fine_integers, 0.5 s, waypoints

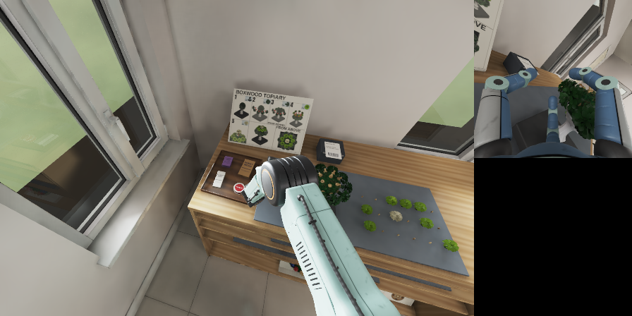R 622 98 945, 70 -70 17, -72 -67 21, 59, tips 0 -38 147, 33 19 147, -33 19 147. Base. Head 15 48. Camera 44 230 1570, 65 17 -74, 26 -97 0
62160,9797,94548,15933,-4700,17253,5924,0,-3754,14701,3252,1870,14660,-3280,1879,14660,0,0,0,2608,8390

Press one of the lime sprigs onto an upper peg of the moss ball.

63482,10017,100798,16334,-6392,16333,5822,0,-3654,14701,3262,1885,14659,-3247,1873,14658,-2,-15,0,2606,8390
